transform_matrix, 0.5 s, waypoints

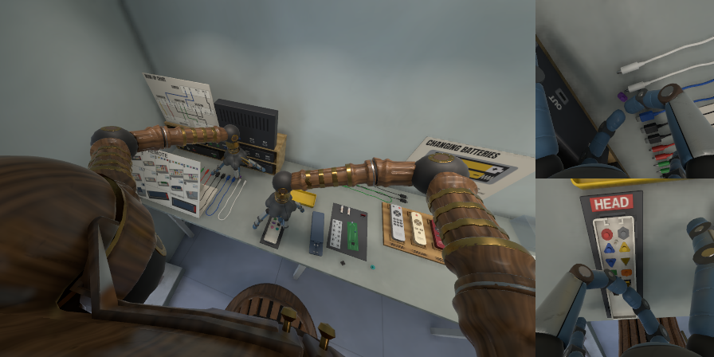R 482 106 51, -1 0 -100, -76 -65 1, 0, tips 0 -9 162, 122 0 174, 0 9 162, -122 0 174. L 674 416 40, -1 0 -100, -91 -42 1, 7, tips 0 13 163, 146 0 157, 0 -13 163, -144 0 159. Base. Head 20 52. Camera 109 29 839, 58 21 -79, 34 -94 0
right matrix: 0.649 -0.761 -0.009 0.482 -0.761 -0.649 0.000 0.106 -0.006 0.007 -1.000 0.051; gripper: 0.000; thumb: 0.000 -0.009 0.162; index: 0.122 0.000 0.174; middle: 0.000 0.009 0.162; ring: -0.122 0.000 0.174
left matrix: 0.420 -0.908 -0.008 0.674 -0.908 -0.420 -0.001 0.416 -0.002 0.007 -1.000 0.040; gripper: 0.007; thumb: 0.000 0.013 0.163; index: 0.146 0.000 0.157; middle: 0.000 -0.013 0.163; ring: -0.144 0.000 0.159
base: 0.000 0.000 0.000
head: 0.349 0.900

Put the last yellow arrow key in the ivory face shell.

right matrix: 0.655 -0.756 -0.003 0.512 -0.756 -0.655 0.002 0.101 -0.003 0.001 -1.000 0.033; gripper: 0.001; thumb: 0.000 -0.008 0.160; index: 0.121 0.000 0.174; middle: 0.000 0.007 0.159; ring: -0.121 0.000 0.174
left matrix: 0.420 -0.907 -0.008 0.674 -0.908 -0.420 0.000 0.416 -0.003 0.007 -1.000 0.040; ring: -0.146 0.000 0.158
head: 0.347 0.900
